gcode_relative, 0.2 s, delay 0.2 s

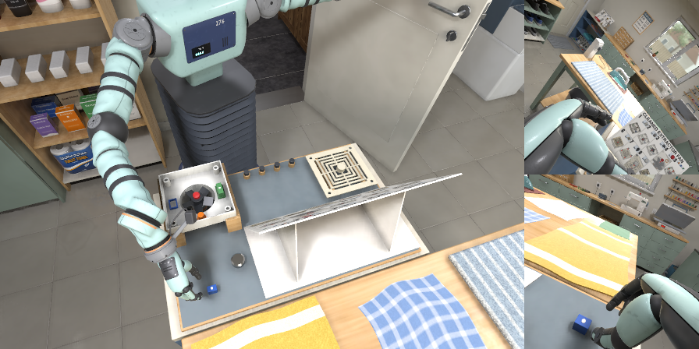R 726 -406 930, 16 33 -93, 90 -43 0, 16, tips 13 19 104, 13 59 105, 5 36 63. L 468 415 1278, 31 -95 -10, -86 -32 40, 81, tips 13 10 103, 18 -89 104, 3 -89 105. Base. Camera 984 -410 1630, -49 34 -80, 58 82 -1

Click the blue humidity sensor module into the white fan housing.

T1 G91 G1 X3.6 Y7.6 Z-13.0 A0.0 B0.0 C0.0 S16.4
